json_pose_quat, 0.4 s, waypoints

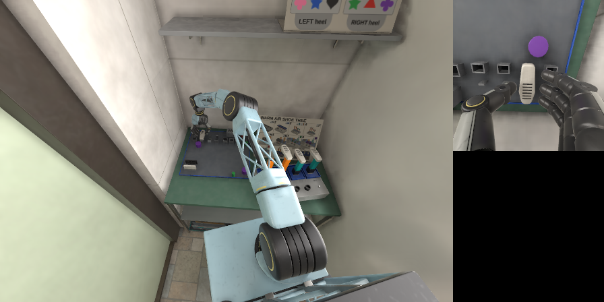R 945 172 81, 0 3 -100, 28 96 3, 46, tips 0 -36 176, 30 33 178, 0 33 178, -30 33 178. Base. Camera 15 186 953, 62 -14 -77, -22 -98 0
{"arm": {"position": [0.945, 0.172, 0.081], "rotation": [0.000, -0.140, -0.990, -0.017], "gripper": 0.046, "thumb": [0.000, -0.036, 0.176], "index": [0.030, 0.033, 0.178], "middle": [0.000, 0.033, 0.178], "ring": [-0.030, 0.033, 0.178]}, "base": [0.000, 0.000, 0.000]}

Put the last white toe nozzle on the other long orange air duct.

{"arm": {"position": [0.950, 0.168, 0.075], "rotation": [-0.004, -0.140, -0.990, -0.016]}}
